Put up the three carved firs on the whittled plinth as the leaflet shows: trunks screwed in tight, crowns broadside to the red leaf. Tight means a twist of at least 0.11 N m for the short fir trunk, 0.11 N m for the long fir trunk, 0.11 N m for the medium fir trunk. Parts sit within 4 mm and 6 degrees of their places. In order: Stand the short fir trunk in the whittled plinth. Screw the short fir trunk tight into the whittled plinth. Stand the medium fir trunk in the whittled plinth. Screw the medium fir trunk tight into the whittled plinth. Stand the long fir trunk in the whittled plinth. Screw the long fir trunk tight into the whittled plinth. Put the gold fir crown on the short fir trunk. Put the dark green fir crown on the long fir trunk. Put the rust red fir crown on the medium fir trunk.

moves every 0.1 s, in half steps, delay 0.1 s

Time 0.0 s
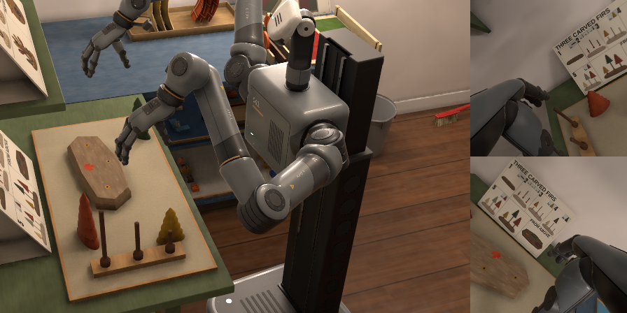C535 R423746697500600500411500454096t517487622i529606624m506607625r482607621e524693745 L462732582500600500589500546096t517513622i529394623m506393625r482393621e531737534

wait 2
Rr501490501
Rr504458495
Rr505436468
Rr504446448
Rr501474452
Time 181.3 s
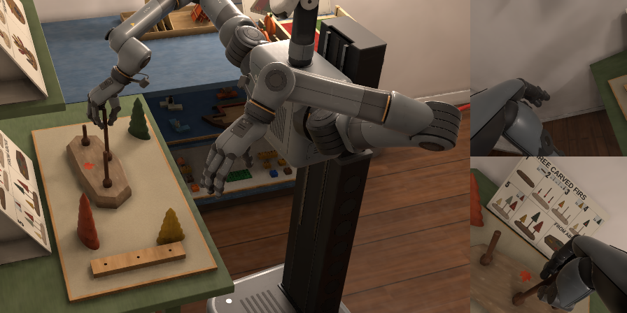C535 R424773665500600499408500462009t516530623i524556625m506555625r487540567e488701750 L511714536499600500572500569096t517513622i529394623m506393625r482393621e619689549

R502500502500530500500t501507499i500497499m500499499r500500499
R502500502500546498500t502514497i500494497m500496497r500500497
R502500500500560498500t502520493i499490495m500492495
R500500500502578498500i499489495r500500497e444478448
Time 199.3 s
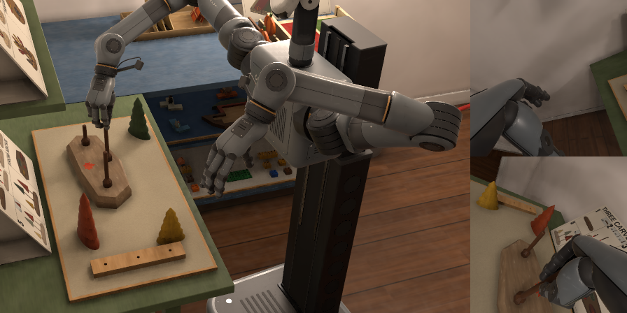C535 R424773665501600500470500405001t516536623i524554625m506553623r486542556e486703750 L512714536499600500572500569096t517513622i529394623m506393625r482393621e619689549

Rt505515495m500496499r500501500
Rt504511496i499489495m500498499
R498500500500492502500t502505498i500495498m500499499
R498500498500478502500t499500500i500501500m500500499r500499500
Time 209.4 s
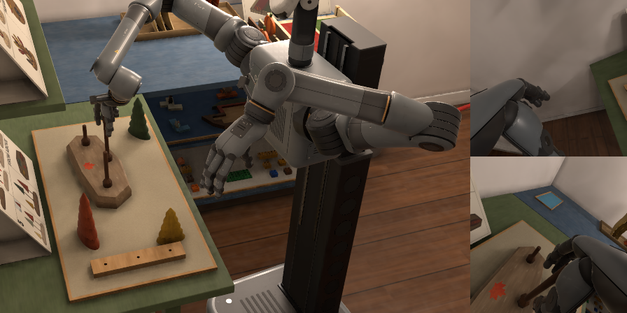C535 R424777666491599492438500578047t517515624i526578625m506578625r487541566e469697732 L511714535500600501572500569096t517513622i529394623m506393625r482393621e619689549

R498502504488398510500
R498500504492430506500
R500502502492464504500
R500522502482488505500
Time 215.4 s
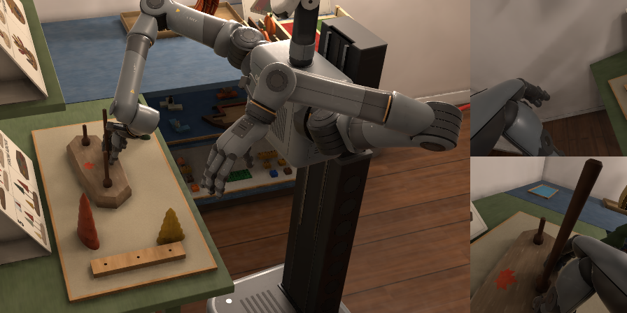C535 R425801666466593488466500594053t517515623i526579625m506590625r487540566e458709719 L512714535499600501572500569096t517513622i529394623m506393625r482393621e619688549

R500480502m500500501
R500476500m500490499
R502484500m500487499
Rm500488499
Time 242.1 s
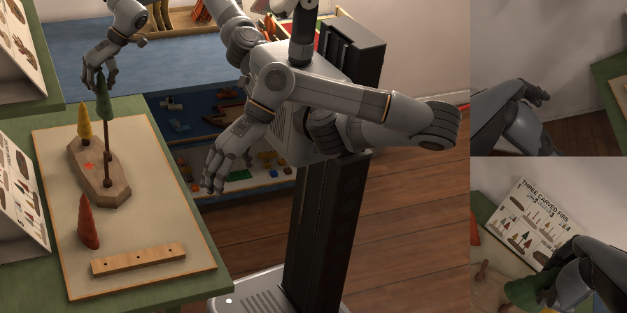C535 R423743665500600498410499457021t516525624i525562625m506562625r486543556e492699752 L511714536499600500572500569096t517513622i529394623m506393625r482393621e619688549

R502506500
R502514500
R500516500
R500512500
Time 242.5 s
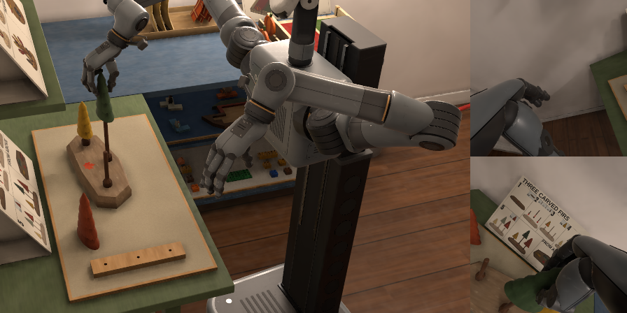C535 R423746665500600498410499457021t516525624i525562625m506562625r486543556e493699752 L511714536499600500572500569096t517513622i529394623m506393625r482393621e619688549

R500508500
R500506500
hold
hold
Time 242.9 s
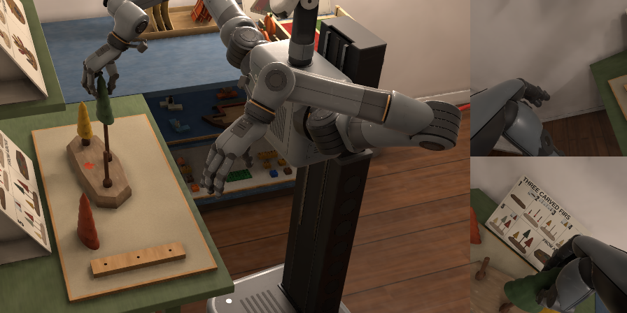C535 R423747665500600498410499457021t516525624i525562625m506562625r486543556e492699752 L511714536499600500572500569096t517513622i529394623m506393625r482393621e619688549

R500502500
hold
Rt502511498i500494498m500495498
Rt501504499i500498499m500498499
Rt500499500i500501500m500501500
Rt500499500i500501500m500502500
Rt500498500i500502500m500502500
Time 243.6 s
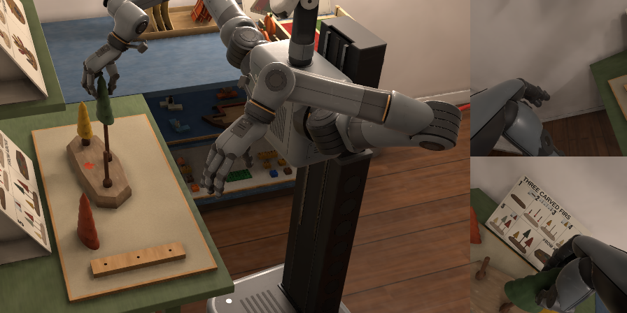C535 R423747665500600498410499457024t517523624i525563625m506563625r486543556e492699752 L511714536499600500572500569096t517513622i529394623m506393625r482393621e619688549

Rt500498500i500503500m500503500
Rt500495500i501507500m500507500r500499502
Rt500491500i501513500m500512500r500499505
Rt500487500i502517500m500516500r500499505
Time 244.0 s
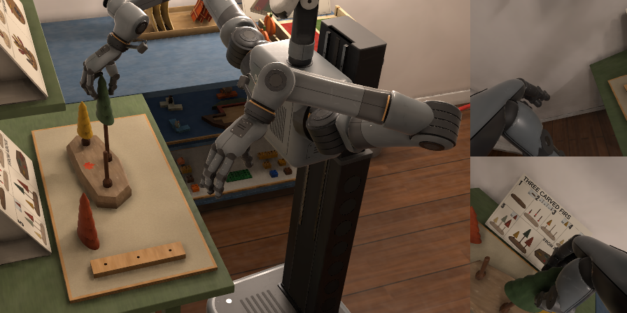C535 R423747665500600498410499457035t517518624i526570625m506570625r487542558e492699752 L511714536499600500572500569096t517513622i529394623m506393625r482393621e619688549

Rt500484500i502518500m500518500r500499505
Rt500483500i502518500m500518500r500499505
Rt500485500i501515500m500516500r500499505
Rt500492500
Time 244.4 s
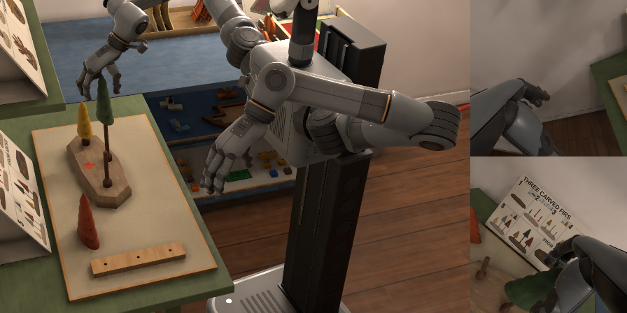C535 R423747665500600498410499457077t516499624i528592625m506592625r487540565e492699752 L511714536499600500572500569096t517513622i529394623m506393625r482393621e619688549

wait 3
Rt500501500
R500498500
R500496500
R500488500
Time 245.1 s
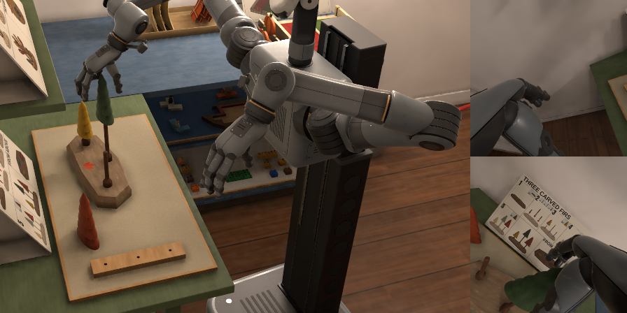C535 R423747665500600498410499457083t516497624i528596625m506597625r487540567e492699752 L511714536499600500572500569096t517513622i529394623m506393625r482393621e619688549

R500476500
R500464500
R500456500
R500448500
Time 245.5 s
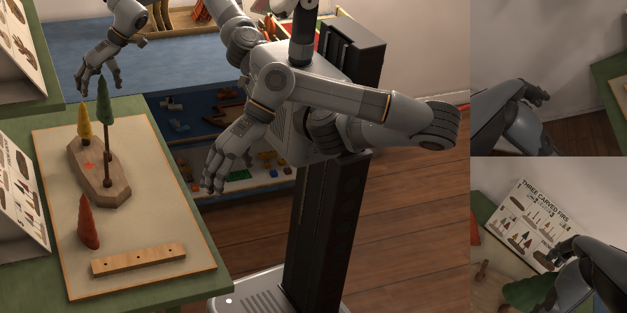C535 R423741665500600498410499457083t516497624i528596625m506597625r487540567e492698752 L511714536499600500572500569096t517513622i529394623m506393625r482393621e619688549

R500442494
R499450468
R498468436502498500500
R497504414502496500500
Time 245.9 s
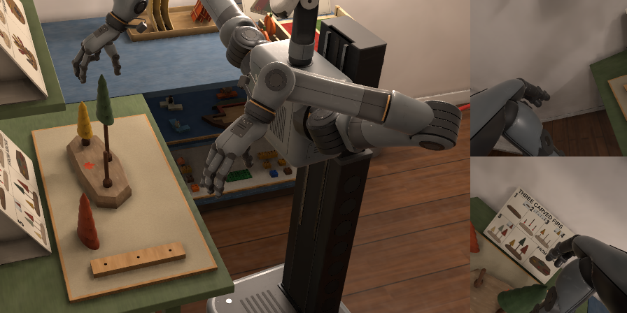C535 R423730660500600498410499456083t516497624i528596625m506597625r487540567e485697747 L512714536499600500572500569096t517513622i529394623m506393625r482393621e619688549

R497534406502496500500
R497548406502494500500
R497550410e442500442
R499554410500496502500e446500436
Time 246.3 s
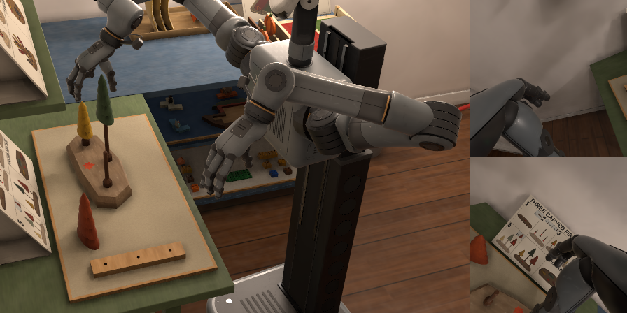C535 R422737640501600500412501453083t516497624i528596625m506597625r487540567e471697734 L511714535499600500572500569096t517513622i529394623m506393625r482393621e619688549

R499552412500494502500
R499552410498494500500
R497554410498496500500
R497554412500496500500
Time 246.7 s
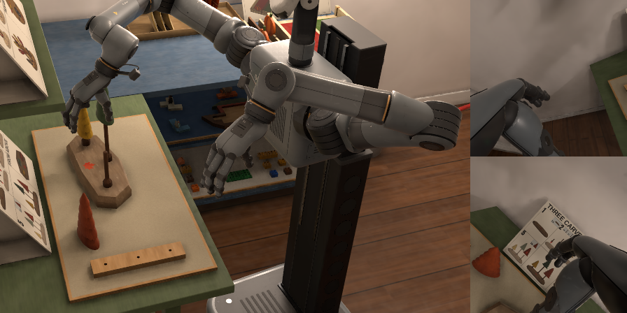C535 R422749620501600500413501450083t516497624i528596625m506597625r487540567e460700718 L511714536499600500572500569096t517513622i529394623m506393625r482393621e619688549

R499554412500496502500
R499554418498496502500
R499552424498496502500
R498548436498496502500
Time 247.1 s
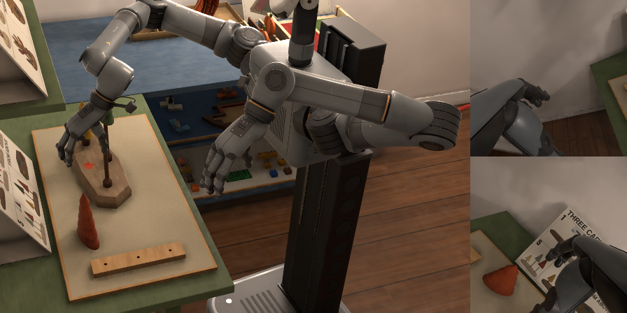C535 R422760601500600501415501447083t516497624i528596625m506597625r487540567e453705701 L511714535499600500572500569096t517513622i529394623m506393625r482393621e619688549

R498546444498496500500
R498546456
R497544466500498502500
R499534480500498502500e499508478
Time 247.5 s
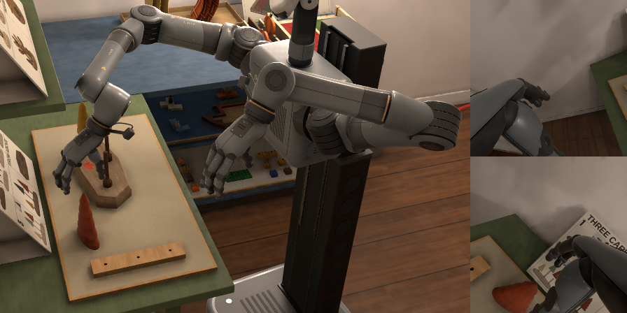C535 R421771589501600501416501445083t516497624i528596625m506597625r487540567e451710690 L511714536499600500572500569096t517513622i529394623m506393625r482393621e619688549

R500526490
R500514496
hold
hold
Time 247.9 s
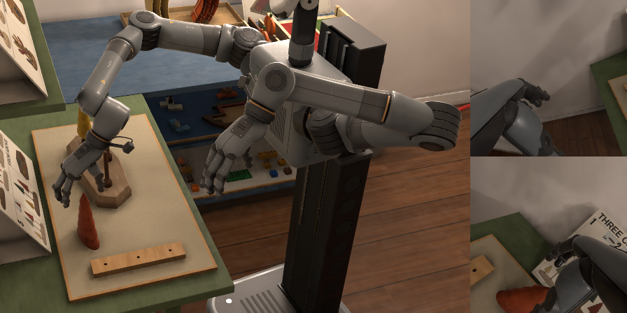C535 R421776587500600501417500445083t516497624i528596625m506597625r487540567e451710688 L511714536499600500572500569096t517513622i529394623m506393625r482393621e619688549

R498524506t500501500i500499500m500497500
R498548512498498500500t500506500i499493500m500492500
R498562512t500510500i499490500m500488500
R498562508i499490500m500488500
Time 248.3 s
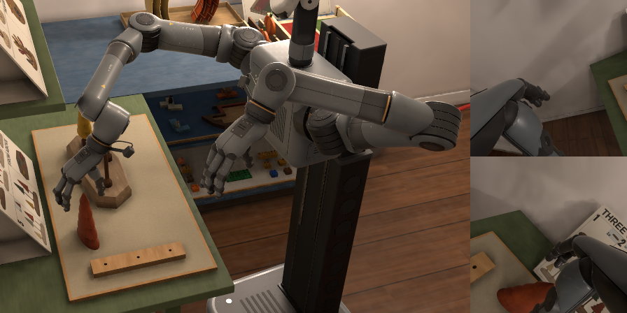C535 R421782588500600500417500444075t517500624i528592625m506592625r487540567e451714689 L511714535499600500572500569096t517513622i529394623m506393625r482393621e619688549

R500550504t500509499i499490499m500488500
R500532502t500508500i499490500m500488500
Rt500509500i499489500m500488500
R502502500t500510500i499488500m500488500
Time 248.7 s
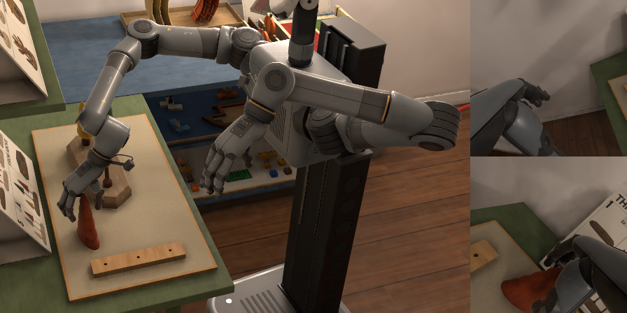C535 R420792589500600500417500444050t517511624i527580625m506577625r487540567e451717689 L511714535499600500572500569096t517513622i529394623m506393625r482393621e619688549

Rt500509500i499487500m500488500
R500500500t500510500i499487500m500488500
Rt500511500i499489500m500494500
Rt500511500m500495500
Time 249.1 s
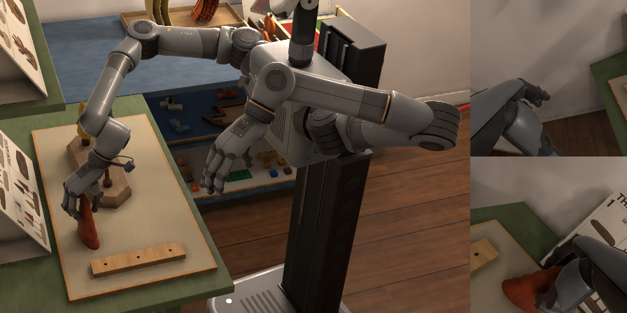C535 R421792589500600500417500444025t517522624i525564625m506563625r487540567e451717689 L511714536499600500572500569096t517513622i529394623m506393625r482393621e619688549

Rt500502499i500498499m500498499
Rt501506498i500496498m500495498r500500498
R500496500t501511496i499493497m500493496r500500497
R500488500t502513497
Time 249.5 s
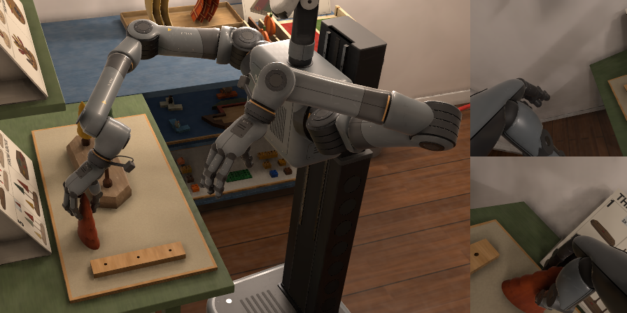C535 R421792589500600500417500444022t516523624i525562625m506562625r487540566e451717689 L511714536499600500572500569096t517513622i529394623m506393625r482393621e619688549

R500476500t501515497i499492498m500492497r500500497
R500468500r500500497
R500458502500502500500
R500450506r500500497
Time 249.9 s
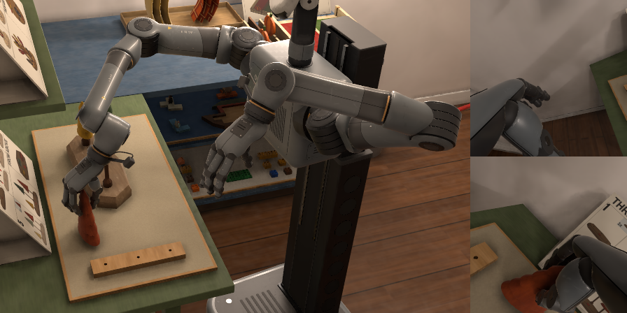C535 R421787589500600500417500444020t516524624i525561625m506561625r487540562e451714690 L511714536499600500572500569096t517513622i529394623m506393625r482393621e619688549

R500440512500502500500
R499434520500504500500
R501428534r500501498
R498424548500504500500
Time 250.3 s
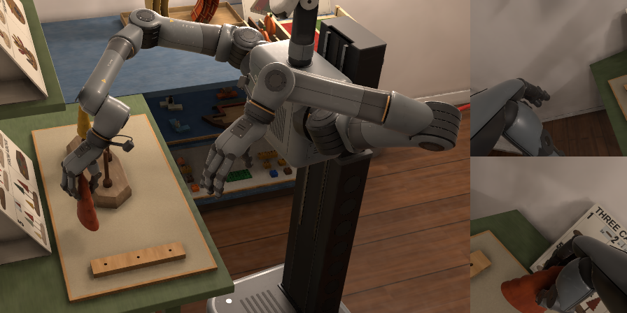C535 R420773593500600499416499446020t516524624i525561625m506561625r487540559e452708696 L511714535500600501572500569096t517513622i529394623m506393625r482393621e619688549

R498428564
R497432578500504498500t502514497m500492497r500501498
R497444586502504498500
R499454586502504500500
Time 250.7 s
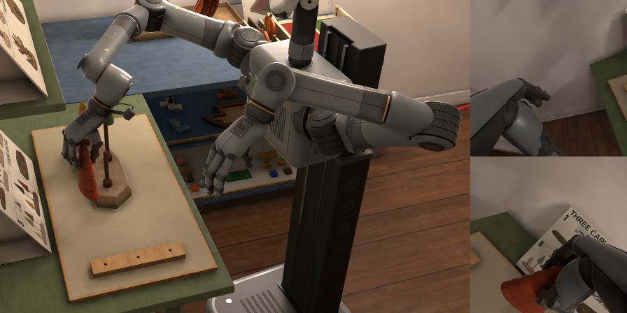C535 R420758608500600499414499449020t517524624i525561625m506561625r487542557e456702711 L511714536499600501572500569096t517513622i529394623m506393625r482393621e619688549

R499466578
R500474570500504498500
R498480560
R498482550502502500500
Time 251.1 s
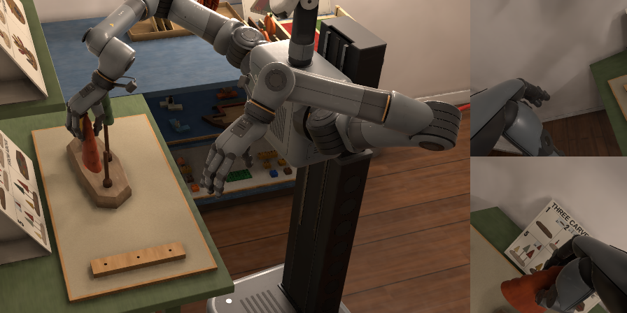C535 R420751624500600499413499451020t517524624i525561625m506560625r487542556e463700725 L511714536499600501572500569096t517513622i529394623m506393625r482393621e619688549

R499486542
R499488534
R499494520
hold
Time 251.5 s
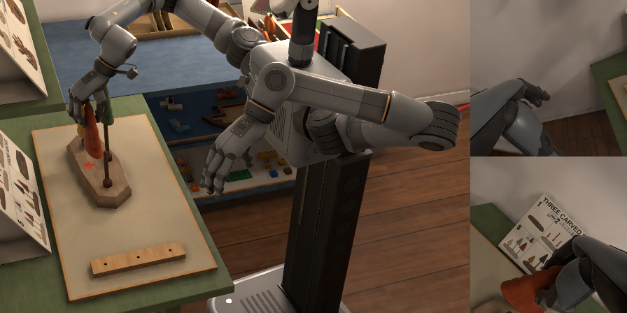C535 R420748633500600499413500451020t517524624i525561625m506560625r487542556e467700731 L511714536499600500572500569096t517513622i529394623m506393625r482393621e619688549

hold
R500498498
hold
hold
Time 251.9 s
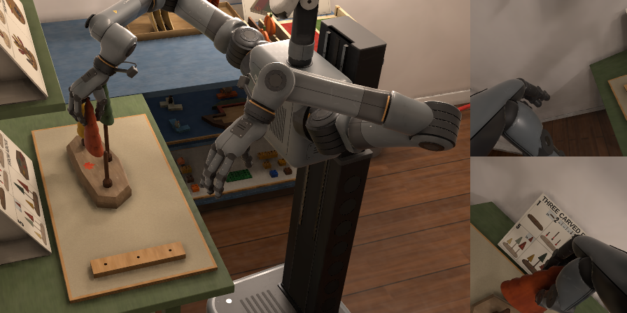C535 R420748633500600500413500451020t517524624i525561625m506560625r487542556e467700731 L511714535500600500572500569096t517513622i529394623m506393625r482393621e619688549

R510500502
R518502505498500500500
R524506505
R528508505498498500500
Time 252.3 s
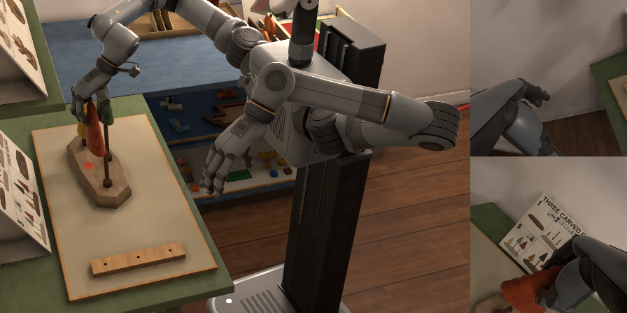C535 R422748633500600499413499451020t517524624i525561625m506560625r487542556e468700733 L511714536500600500572500569096t517513622i529394623m506393625r482393621e619688549

R526508505e512492512
R518510505
R510510502
R504512502498500500500
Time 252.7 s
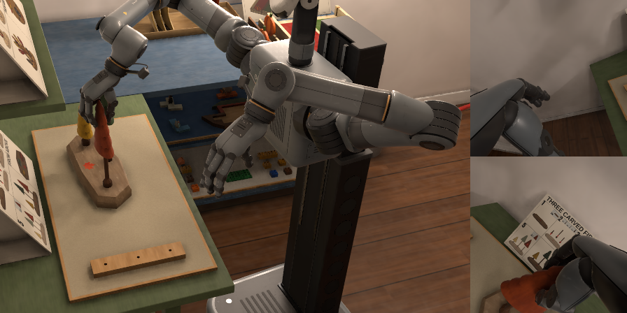C535 R427751634500600498413499451020t517524624i525561625m506560625r487542556e470699734 L511714536499600500572500569096t517513622i529394623m506393625r482393621e619688549

R502512500
R502510500t500514497r500501500
R502510500
R500510500
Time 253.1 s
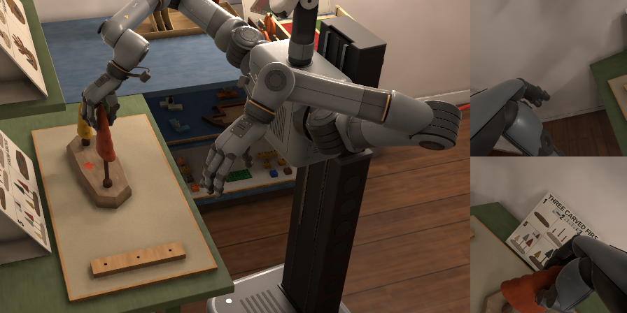C535 R427753634500600497413498451020t517524624i525561625m506560625r486542556e470699735 L511714536500600500572500569096t517513622i529394623m506393625r482393621e619688549

R500510500
R500510500
hold
hold
